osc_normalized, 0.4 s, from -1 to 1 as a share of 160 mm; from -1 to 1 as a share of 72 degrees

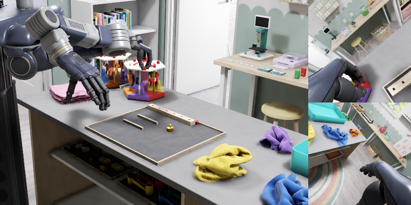R 297 -469 386, 1 0 -100, 94 -34 1, 96, tips 15 -12 123, 21 106 124, 4 106 125, -13 107 122, -28 104 102. L 415 471 217, 7 5 -100, -76 -65 -9, 8, tips 15 -35 125, 24 -57 125, 6 -58 126, -10 -42 58, -21 -41 52. Base. Camera 502 -1612 816, -2 94 -35, 100 3 2

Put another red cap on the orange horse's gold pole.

[0.000, 0.000, 0.000, 0.000, 0.000, 0.000, -1.00, 0.000, 0.000, 0.000, 0.000, 0.000, 0.000, 0.000, 0.000, 0.000, 0.000, 0.000, 0.000, 0.000, 0.000, 0.000, -0.260, 0.539, 0.150, 0.000, 0.000, 0.000, 1.00, 0.000, 0.000, 0.000, 0.000, 0.000, 0.000, 0.000, 0.000, 0.000, 0.000, 0.000, 0.000, 0.000, 0.000, 0.000, 0.000, 0.000, 0.000]
